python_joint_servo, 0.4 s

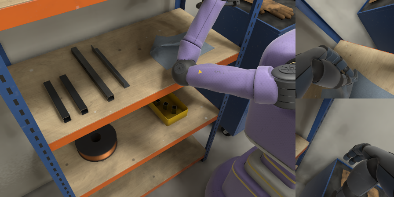R joints 128 24 -78 77 -102 100 -122, 583 -144 1241, 0 1 -100, 99 -14 0, 83, tips 17 -11 104, 26 92 107, 7 92 107. L joints 77 28 -42 111 52 -102 37, 542 130 1048, 3 -1 -100, -94 35 -3, 0, tips 15 -35 106, 26 -43 107, 7 -43 107. Torso joints 276. Camera -102 840 1596, 56 -38 -74, -55 -83 0
right.servo_j([2.230, 0.418, -1.359, 1.347, -1.786, 1.754, -2.124])
right.gripper.move(0.083)
right.move_thumb(0.017, -0.011, 0.104)
right.move_index(0.026, 0.092, 0.107)
right.move_middle(0.007, 0.092, 0.107)
left.servo_j([1.338, 0.486, -0.732, 1.941, 0.908, -1.784, 0.649])
left.gripper.move(0.000)
left.move_thumb(0.015, -0.035, 0.106)
left.move_index(0.026, -0.043, 0.107)
left.move_middle(0.007, -0.043, 0.107)
torso.move(0.276)

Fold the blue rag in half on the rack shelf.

left.servo_j([1.147, 0.568, -0.728, 2.105, 0.819, -1.554, 0.575])
left.move_thumb(0.020, -0.068, 0.089)
left.move_index(0.026, -0.022, 0.093)
left.move_middle(0.007, -0.031, 0.100)
